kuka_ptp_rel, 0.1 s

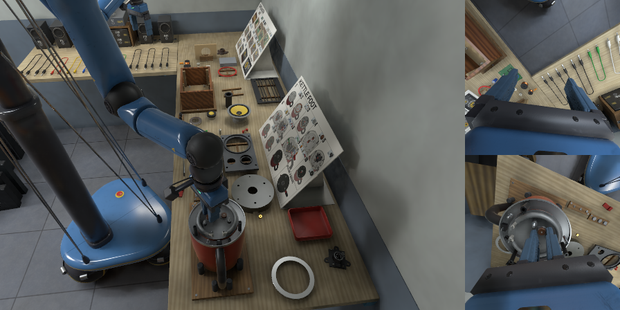R joints 88 19 82 0 -102 -81, 99 -690 206, 0 0 -100, 12 99 0, 18. L joints 12 18 97 0 -114 -3, 520 309 271, 0 0 -100, -16 99 0, 94. Torso joints 827. Base. Camera -156 -1038 841, 49 51 -70, 72 -69 0

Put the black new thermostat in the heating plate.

R: PTP_REL {A1 -0.01, A2 0.23, A3 1.41, A4 0.00, A5 -1.64, A6 0.01}
